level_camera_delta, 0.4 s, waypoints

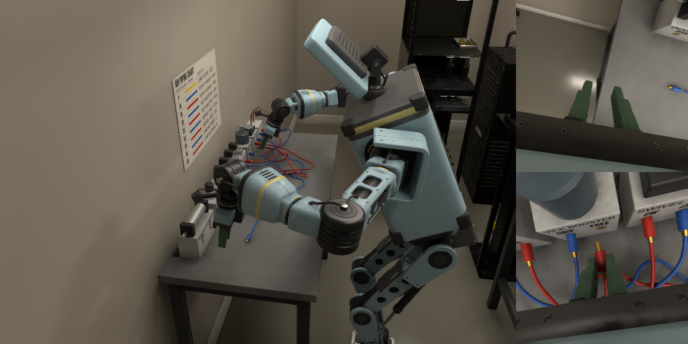R -14 851 1805, -42 90 9, 19 0 98, 13. L -123 729 949, -17 98 3, 21 0 98, 28. Base. Camera 916, -2 48 88, 100 4 0

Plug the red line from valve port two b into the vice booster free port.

R496516501500503500487 L500500500 B500500500
